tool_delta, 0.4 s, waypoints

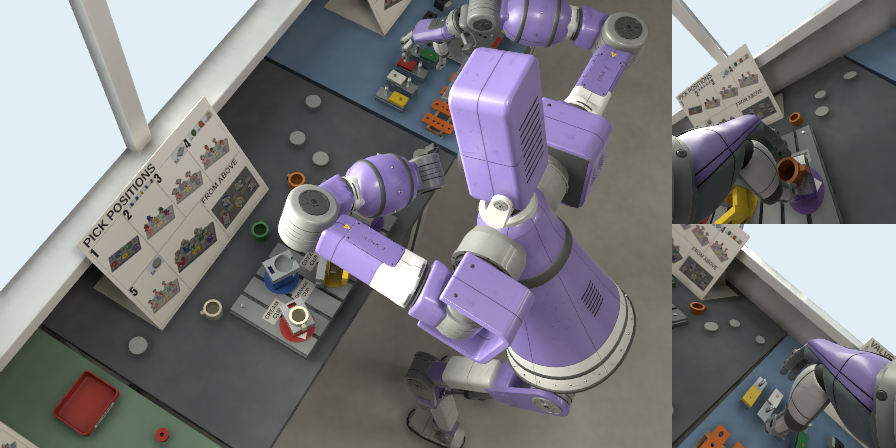R 241 1440 1180, 0 100 0, -93 0 36, 63, tips 15 8 125, 23 86 125, 6 86 126, -10 40 66. L 114 1508 843, 0 100 2, 96 1 -29, 36, tips 14 -20 124, 24 -71 126, 5 -71 126, -10 -43 56. Base. Camera 1623, 2 89 46, 100 -2 0

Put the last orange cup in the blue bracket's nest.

R500500500500500500499t500500500i500500500m500501500r500500500 L502494476500499496518t501508500i499490500m501490500r500502509
